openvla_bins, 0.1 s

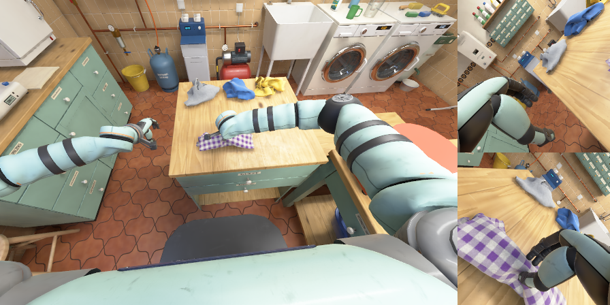R -21 -74 684, -1 53 85, -10 -84 53, 21, tips 13 23 104, 18 56 105, 4 56 105. L -296 -75 613, -1 30 95, 2 95 -30, 50, tips 13 -8 104, 18 -70 105, 3 -71 105. Base. Head -6 54. Camera 1424, 1 -53 -85

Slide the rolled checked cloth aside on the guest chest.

128 128 128 128 128 128 64 128 128 128 128 128 128 128 128 128 128 128 128 128 128 128 157 128 128 128 128 128 128 128 128 128 128 128 128 128 128
